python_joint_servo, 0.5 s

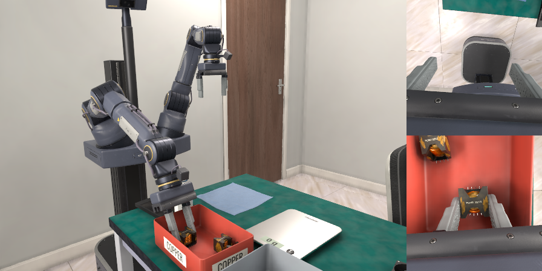R joints 7 74 3 41 -28 40 4, 762 -240 32, 42 2 -91, 4 -100 0, 40. L joints -19 15 4 90 -19 84 27, 421 147 355, 0 0 -100, 0 -100 0, 110. Torso joints 461. Camera 1345 -614 431, -78 59 -20, 61 79 -3
right.servo_j([0.120, 1.300, 0.060, 0.710, -0.481, 0.696, 0.064])
right.gripper.move(0.040)
left.servo_j([-0.340, 0.257, 0.065, 1.574, -0.340, 1.460, 0.468])
left.gripper.move(0.110)
torso.move(0.461)

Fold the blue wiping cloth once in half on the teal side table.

right.servo_j([0.116, 1.301, 0.057, 0.709, -0.481, 0.698, 0.070])
right.gripper.move(0.058)
